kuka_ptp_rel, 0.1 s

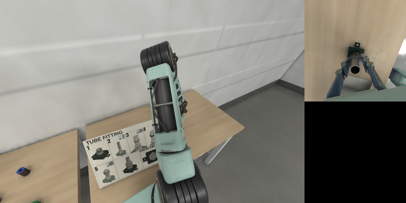R joints 12 45 -31 120 49 28 -17, 355 -259 77, 1 -1 -100, -90 -44 0, 41. Torso joints 444. Base. Camera -4 96 789, 67 -34 -66, -45 -89 0

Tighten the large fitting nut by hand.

PTP_REL {A1 0.23, A2 0.28, A3 0.04, A4 -0.30, A5 0.24, A6 -0.19, A7 0.19}
GRIP(36.7)
